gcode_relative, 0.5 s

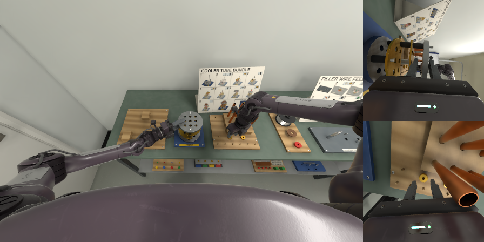R 461 -307 912, 0 1 -100, 33 -94 -1, 36. L 497 -8 993, 48 -88 0, 0 0 100, 28. Base. Head 0 56. Camera 127 -1 1563, 56 0 -83, 0 -100 0

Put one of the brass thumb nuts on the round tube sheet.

T1 G91 G1 X0.2 Y-0.7 Z-11.1
T2 G91 G1 X-4.7 Y10.3 Z-1.6
